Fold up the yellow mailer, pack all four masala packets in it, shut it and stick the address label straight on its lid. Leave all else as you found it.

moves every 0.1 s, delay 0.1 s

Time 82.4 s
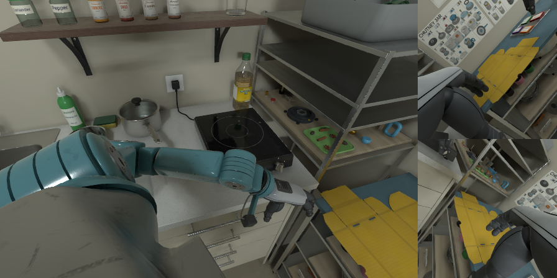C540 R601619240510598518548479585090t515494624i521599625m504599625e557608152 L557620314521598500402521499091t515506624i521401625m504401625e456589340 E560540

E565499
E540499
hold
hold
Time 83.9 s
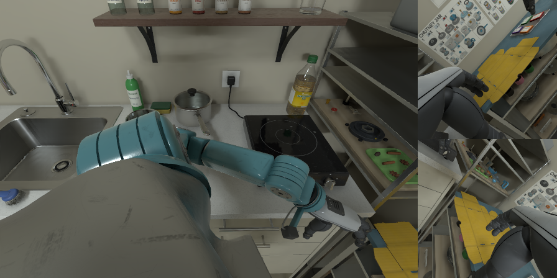C542 R601619226513598516560479578090t515494624i521599625m504599625e545608145 L569620305521598497403521513091t515506624i521401625m504401625e473589345 E568542

E347523
E346523
E354522
E372519
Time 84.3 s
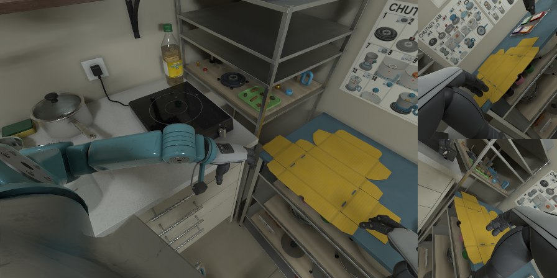C547 R584617287501598521502479598090t515494624i521599625m504599625e587606189 L511618332518598510414521453091t515506624i521401625m504401625e410587307 E531547

E398515
E431510
hold
hold
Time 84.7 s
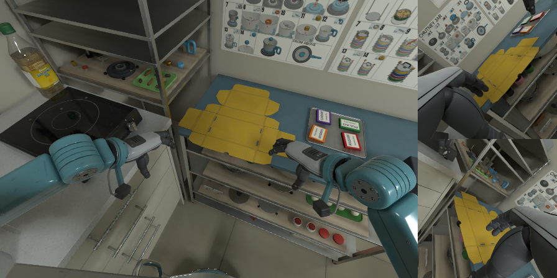C551 R548616321491598518456479587090t515494624i521599625m504599625e597605235 L463617325511598518447521418091t515506624i521401625m504401625e386586256 E503552

hold
hold
hold
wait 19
R500498500 L500498500
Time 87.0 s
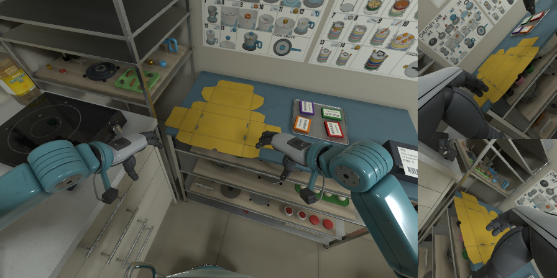C552 R543616323490598518451479585090t515494624i521599625m504599625e597605240 L458617323510598518451521415091t515506624i521401625m504401625e384585250 E500552

R500493500e506490502 L500493500e501495499
R500485500e510478502 L500485500e503488497
R500478500e510471502 L500478500e503482497
R500473499e509471504 L500473499e502479499
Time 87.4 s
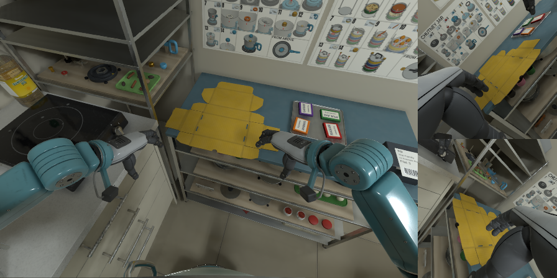C552 R543615324490598518451479585090t515494624i521599625m504599625e599604242 L458616324510598518451521415091t515506624i521401625m504401625e385587250 E500552

R500474500e508473504 L500474500e502480499
R500477500e506474502 L500477501e502480499
R500479500e505475501 L500479500e502480498
R500479500e505475501 L500479500e502480498
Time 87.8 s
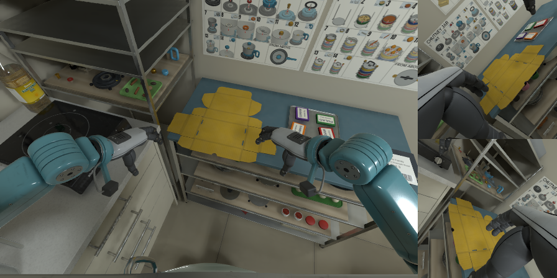C552 R543614326490598518451480585090t515494624i521599625m504599625e602602246 L458615326510598518451521415091t515506624i521401625m504401625e386588252 E500552

R500479500e505475501 L500479500e502480498
R500481500e505474500 L500481500e502481498
R500486500e505475498 L500486500e503482496
R500493500e505483499 L500493500e502489496
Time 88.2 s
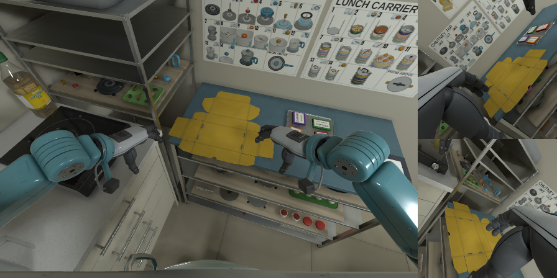C552 R543615327490598518451479585090t515494624i521599625m504599625e604600248 L458615328510598518451521415091t515506624i521401625m504401625e387589252 E500552

R500498500
hold
hold
hold
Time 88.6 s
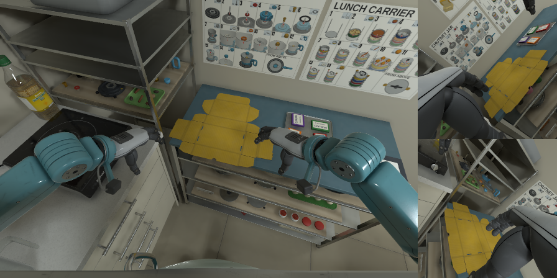C552 R543616328490598518451480585090t515494624i521599625m504599625e606598247 L458617328510598518451521415091t515506624i521401625m504401625e387588252 E500552

hold
B506498493
B517493478
B530486461
B540480447
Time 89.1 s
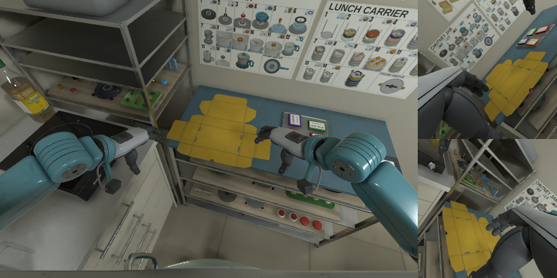C551 R544615328490598518451479585090t515494624i521599625m504599625e607598249 L458616328511598519451521415091t515506624i521401625m504401625e388588253 E500552

B547477439
B548477437
B545478440
B538482449
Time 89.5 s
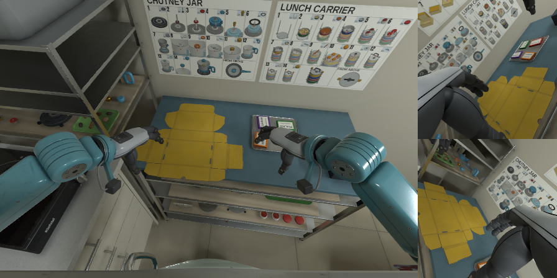C552 R543616327490598518451479585090t515494624i521599625m504599625e606598247 L458617328510598518451521415091t515506624i521401625m504401625e387588251 E500552

B527487464
B514494482
hold
hold
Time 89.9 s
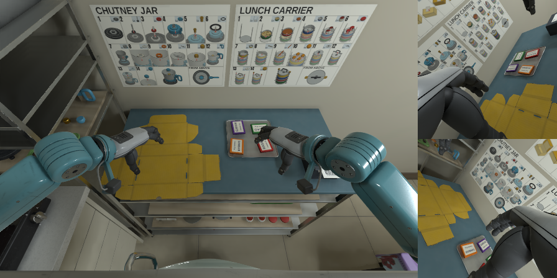C552 R543616327490598518451480585090t515494624i521599625m504599625e605598247 L458617327510598518451520415091t515506624i521401625m504401625e386588251 E500552

hold
hold
hold
hold
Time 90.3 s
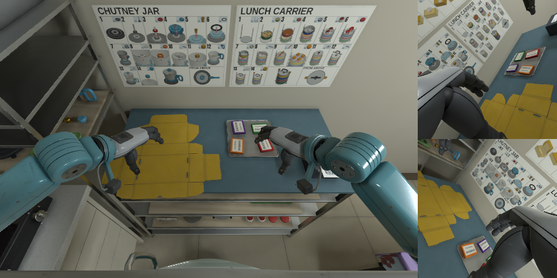C552 R543616328490598518451479585090t515494624i521599625m504599625e606598248 L458617328510598518451521415091t515506624i521401625m504401625e387588252 E500552

hold
R490506509498503499500t500497500i500503500m500503500 L488506509498493500500t500503500i500497500m500497500
R481512519496507499500t500494499i500506499m500507500 L477511518496485500500t500506499i500494499m500493500
R476514523495508499500i500505499 L472514522495481500500i500495499
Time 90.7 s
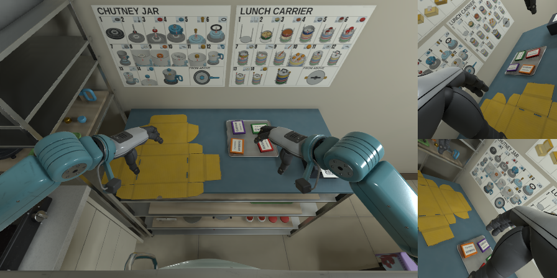C552 R542617329491598517452480586092t515493624i521601625m504600625e603599250 L456617329510598518454520413092t515507624i521399625m504400625e387588252 E500552

R476514522496508499500 L471514522495481500500
R478514521496508498500 L472513521495482500500
R478514521496508498500 L472513521496482500500
R477513523496508499500 L472513521496482500500
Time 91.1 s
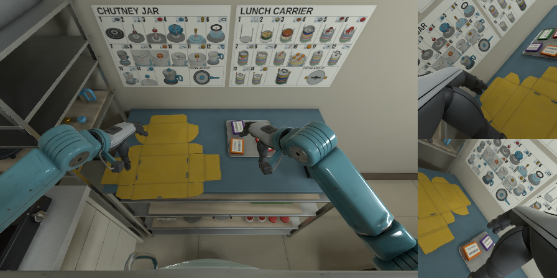C552 R532623338494599511463488592096t515488623i521605624m504606625e589604259 L444623338506599512480513403097t515512623i521395624m504394625e390591253 E500552

R477514523496508499500 L471513522495482501500
R477513522496508499500e471497521 L471513522495482501500
R477513521496508499500e479491525 L472514522495482500500
R477513522496508499500e484486529 L472514522496482500500
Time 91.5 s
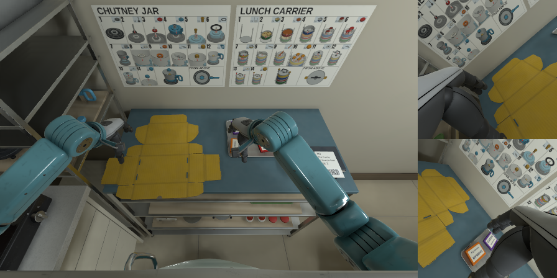C552 R522629348497600505474495596096t515488623i521605624m504606625e575604269 L432629347504600506506506400097t515512623i521395624m504394625e395593257 E500552

R478514522496508499500e480486527 L472513522496482501500
R478513522496508499500 L472513521495481501500
R478513522496507499500 L472513521495481500500
R478514522496507499500 L472513521496482500500
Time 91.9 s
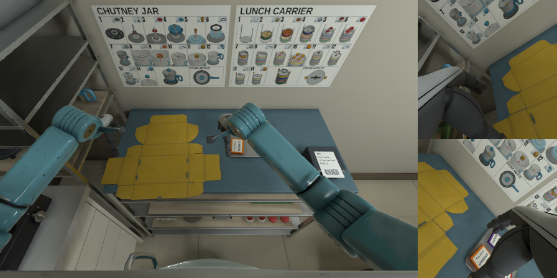C552 R513635357499600498486502599096t515488623i521605624m504606625e566599280 L420635356503600499533498406097t515512623i521395624m504394625e400594265 E500552

R479513521497507499500e469482520 L474512520496484501500
R487508513498505499500e482486514 L484507513498490501500
L494502505
R500500499
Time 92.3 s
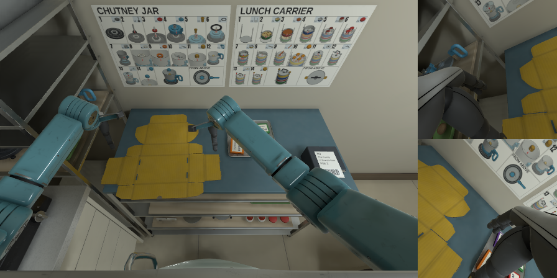C552 R505640364501600493495507600096t515488623i521605624m504606625e554592287 L410640363504600494553493415097t515512623i521395624m504394625e406592273 E500552

L500499499500500500500
hold
hold
hold
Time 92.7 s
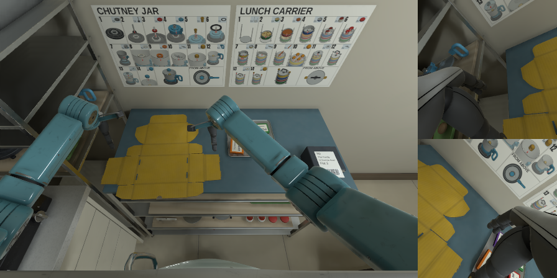C552 R505640365501600493495507600096t515488623i521605624m504606625e553592287 L409640363504600494553493416097t515512623i521395624m504394625e406592274 E500552

hold
L501499499
R500500499
hold
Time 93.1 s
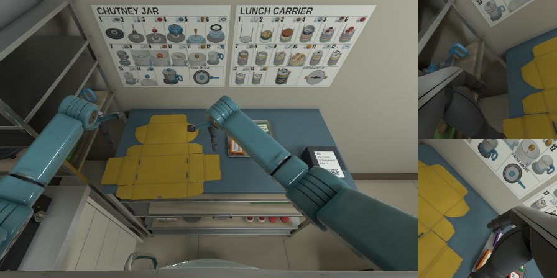C552 R505640365501600493495507600096t515488623i521605624m504606625e553592287 L410640363504600494553493416097t515512623i521395624m504394625e406592274 E500552

hold
hold
R500502500 L500502499
R499508500e495510497 L500508499e503511499
R499516500e493521495 L500515500e506522499
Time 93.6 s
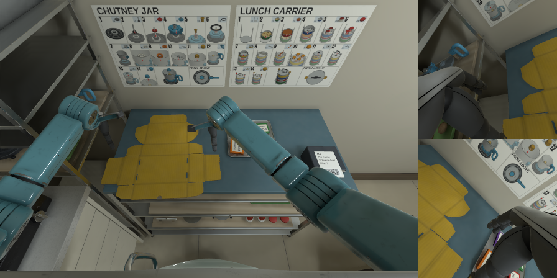C552 R505640364501600493495507600096t515488623i521605624m504606625e554592287 L410640363504600494553493416097t515512623i521395624m504394625e406592273 E500552

R500523499e493528494 L500523500e508529499
R500527500e493528494 L500527500e509529499
R500527500e494526496 L500527500e507528499
R500522500e496525498 L500523500e505526500
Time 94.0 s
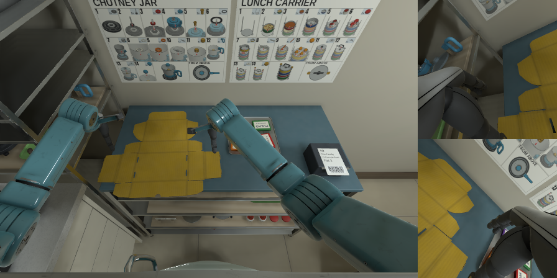C552 R505642363500600493495507600096t515488623i521605624m504606625e550595284 L410641362504600494553493416097t515512623i521395624m504394625e409595272 E500552

R500521500e496525498 L500521500e504525500
R500521500e496524498 L500520500e504525500
R500520500e496524498 L500520500e504525500
R500519500e496524498 L500520500e504525500
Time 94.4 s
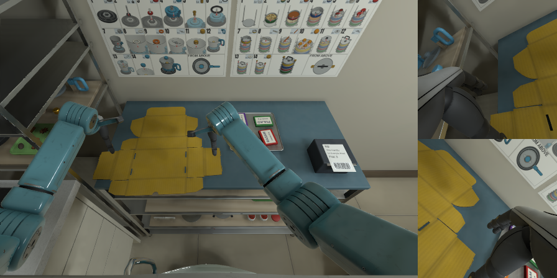C552 R505642361501600493495507600096t515488623i521605624m504606625e549596281 L409642360504600494553493416097t515512623i521395624m504394625e411597270 E500552

R500519500e495524498 L500519500e505525500
R500516500e495524498 L500515500e505525501
R499509500e494519498 L500509500e505520501
Re495509498 L500503500e504510501
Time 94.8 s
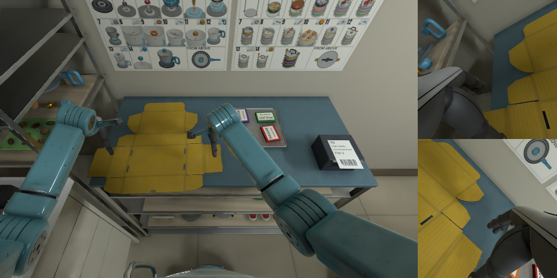C552 R505641359500600493495507600096t515488623i521605624m504606625e547598278 L409641358504600494553493416097t515512623i521395624m504394625e413599268 E500552

R500499500
hold
hold
hold
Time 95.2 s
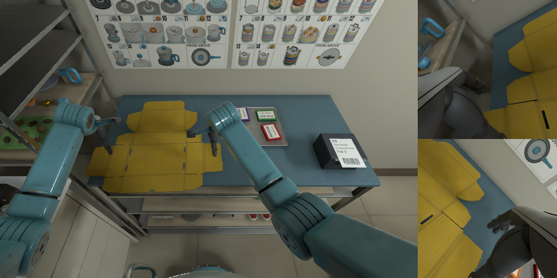C552 R505640359500600493495507600096t515488623i521605624m504606625e546598277 L409639358504600494553493416097t515512623i521395624m504394625e414600268 E500552

R500510498e505501500 L503511498
R500519496e509502500 L505520496500499500500
R500523495e510502501 L507523495
R500521496e509501501 L506521496
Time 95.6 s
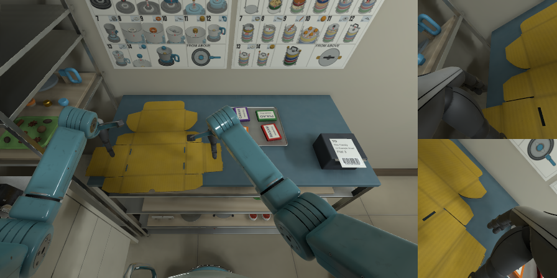C552 R505644358501600493495507600096t515488623i521605624m504606625e548599277 L410644357504600494554493416097t515512623i521395624m504394625e415601267 E500552

R500517497e507501501 L504518497
R500513497500501500500e506501501 L504514497
R500507496e506501500 L507508496
R501503494e507501499 L510502495
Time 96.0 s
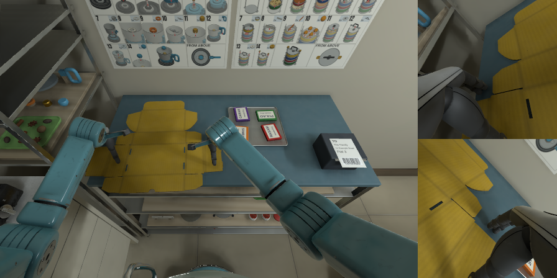C552 R505651357501600493496507600096t515488623i521605624m504606625e551599277 L413651355504600494554493416097t515512623i521395624m504394625e417602265 E500552

R501502492e508502498 L512502493
R502502491e509503498 L512502492
R505502485m500497501e515506494 L512501487m500502501
R509502479e519510488 L512501482499501500500m500503501
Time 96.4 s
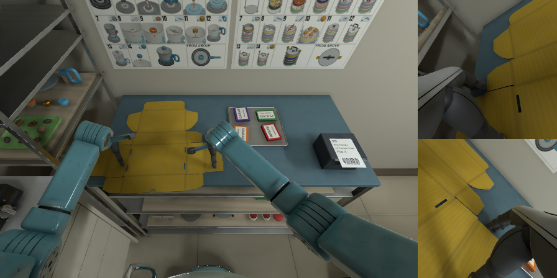C552 R505651354501600494496506600096t515488623i521605624m504609625e554600277 L417651353503600495554494416097t515512623i521394624m504392625e418604262 E500552

R513503474499501500500m500496501e519512482 L513501477
R515503473499502500500e519512480 L515501476499501500500
R520502476 L519502481499502500500
R525502481498501500500 L524502486m500502500
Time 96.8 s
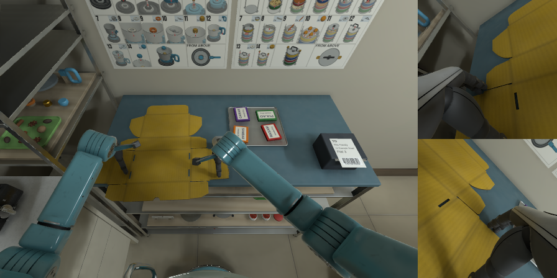C552 R510651345500600495497505600096t515488623i521606624m504608625e562604270 L422651345503600495553494415097t515512623i521394624m504393625e419607255 E500552

R529502485498501500500m499497501 L528502489
R530502487m499497501 L530502490499501499500m501503500
R530502488498501499500e520504483 L530502491
R530502489 L529502492
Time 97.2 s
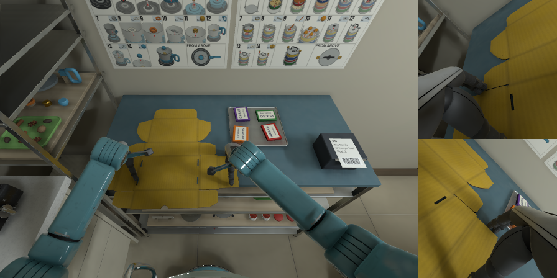C552 R520651338500600495498505600096t515488623i521606624m505606625e573607263 L433651340502600495552494415097t515512623i521394624m504393625e423609251 E500552

R525503491 L525501494
R519503494499501500500m499498500 L519501495499501499500e503500502
R511503496 L510502498m501502501e497498502
L503502499
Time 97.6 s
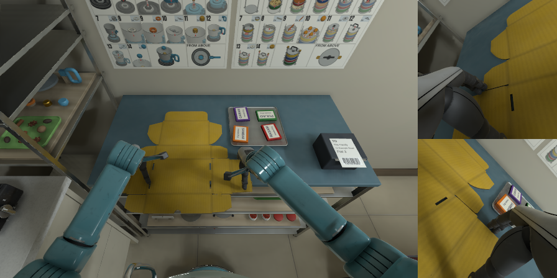C552 R530651335500600495499505600096t515488623i521606624m505606626e580607258 L443651337503600495551494414097t515512623i521394624m504394625e428611251 E500552

Rm499499500
Li501501500
R501501499t500502501i500497501m499496501 L500500501
R498492498498498499500t500508501i500492501m500491500 L499490504499498496500
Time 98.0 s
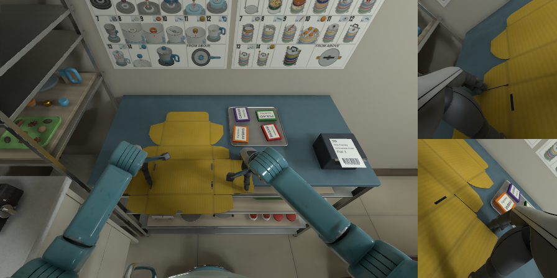C552 R531652334500600494499506600096t515488623i521606624m504606625e580607257 L444652337503600495551494414097t515512623i521394624m504394625e427610251 E500552

R494483497499495498500i500492501m500499500 L497480508499496492500
R489483494500492498500t500509502i500495501m500496500 L493480509499493488500m500499500
R487490489500490497500t500509502i500497501m500497500 L491486509499491485500i499499500m499498500
R486495486500490497500t500501500i500497500m500495500 L491490508499490483500
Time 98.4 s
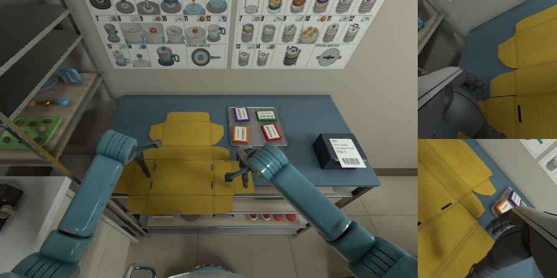C552 R528646332503600494491506599087t515497625i521598626m504601625e580607259 L443645340516599495556486418097t515512623i522395624m505395626e427610253 E500552

R486497486501489497500m500495500 L492491508499490483500e494497506
R486497486501489497500 L492492508499491484500e489496507
R486496487500489497500t500499498 L491491508499491484500e490496506
R486496486500489497500t500506501i500496500m500497500 L491491508500490484500e496498505
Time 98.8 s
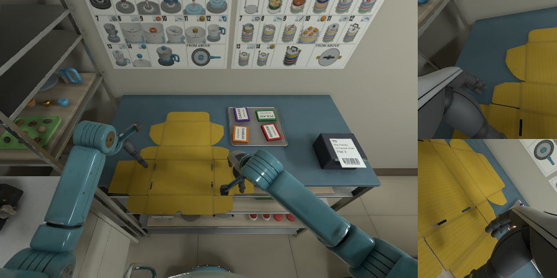C552 R522645326509600496475506597082t515497625i521594626m504595625e581607258 L440641343541591497562470427097t515512623i521394624m504394626e425608256 E500552

R486496486501489497500t500522501i500485501m500492500 L491492508500490484500
R486497486501489497500t500501500i500501500m500501500 L492493508499490484500
R486497486500489497500m500502500 L493493508499490484500
R487498487500490497500 L495494508499490484500e500498504
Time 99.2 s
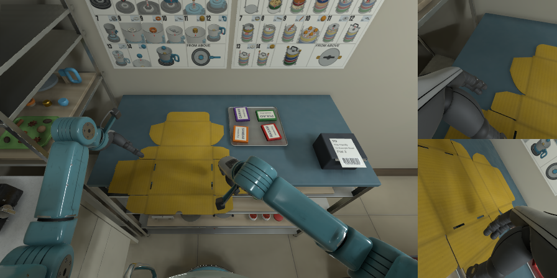C552 R517643320514599499460506591067t515508625i521589626m504592625e580607259 L438637347561579504563455437097t515512623i521394624m504394626e424608258 E500552

R487499487500490498500i500503499 L496496509500490484500e493497503
R488501487500491498500m500501500 L496497510500490484500e494497503
R489503488500491498500t500499500 L498499510499490484500
R489503489501491497500 L500500510499490484500
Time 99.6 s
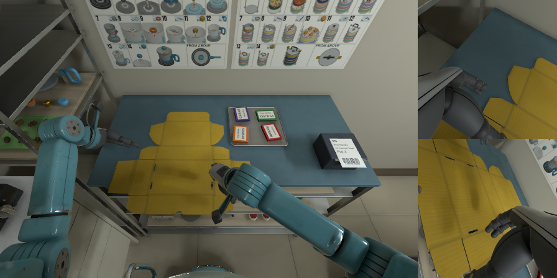C552 R512643314518598502448508585079t515500624i521594625m504594625e579607259 L437635351577562514558439446097t515512623i521394624m504394626e423607260 E500552

R488503489501491497500 L501501510500490484500e497499502
R488503488500491498500 L500501510500490484500e496499501
R488504488500491498500 L499501510499490484500e500499503
R489504489500491498500 L501501511499490484500e499499502
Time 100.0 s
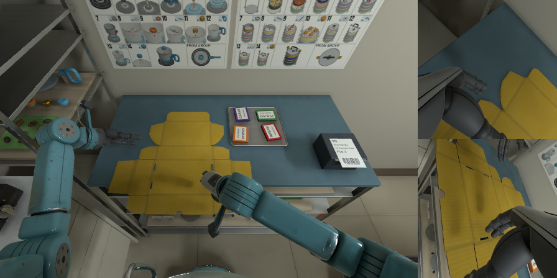C552 R507644309521598505437509577080t515499625i521594625m504594625e578608259 L437634356587542525549426455097t515512623i521394624m504394626e423606261 E500552

R489504489500492497500 L501501511500490484500e499499501
R489503488501491497500 L500501510500490484500e500499501
R489503488501491498500 L501501510499490484500e499499501
R489503488500491498500 L502501510499490484500e501500502
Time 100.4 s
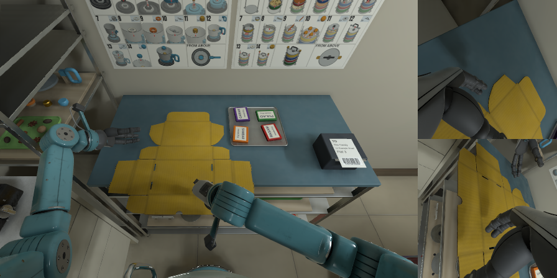C552 R502646305524597510428511568080t515499625i521594625m504594625e576608259 L438634361590521538536415462097t515512623i521394624m504394626e423606262 E500552

R488504489500491498500 L501501510500490484500e501500501
R489504489500492498500 L501501510500491485500e500500501
R491506490500493498500 L501502508499492487500e502500502
R494510494500496499500 L501503505499495492500
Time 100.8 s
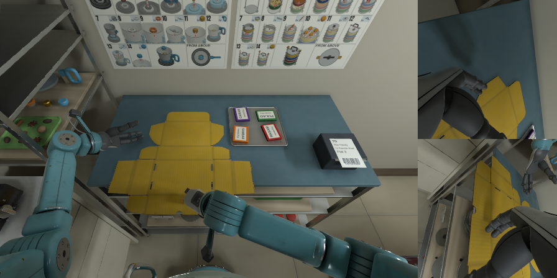C552 R498647300526596513420514559080t515499625i521594625m504594625e574608260 L438633366587501550521408466097t515512623i521394624m504394626e423605263 E500552

R498515499500498500500 L501505502500498497500
R500517501 L500507500
R500516501 L500506500
R500510500 L500504500
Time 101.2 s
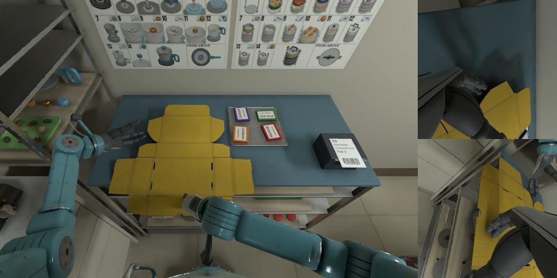C552 R497653299526596514419514557080t515499625i521594625m504594625e573608259 L438635367585497553517407467097t515512623i521394624m504394626e424605263 E500552

L502502500
L510501502e500500499
L518501505e500500500
L522501506e500500500
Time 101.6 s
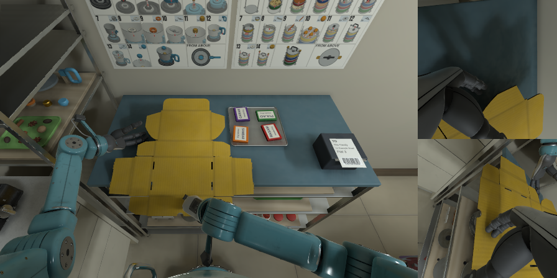C552 R497655299526596514419514557080t515499625i521594625m504594625e573609258 L441636367585497553517407467097t515512623i521394624m504394626e424605263 E500552

L523501506e500500501
L523502505e500499502
R500499501 L522502505e500498503
R500490501 L514501504e500499502
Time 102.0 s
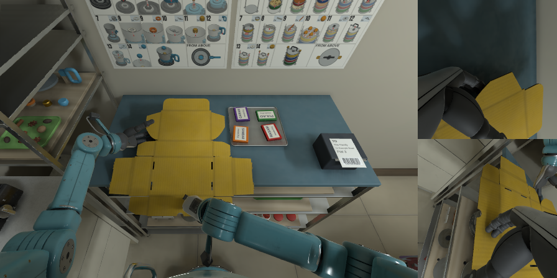C552 R497655299526596514419514557080t515499625i521594625m504595625e574609258 L451637370585497553517407467097t515512623i521394624m504394626e424605264 E500552

R500480503501500500500
R497478509503498500500 L500500500
R494482516505496500500
R490489527509494500500
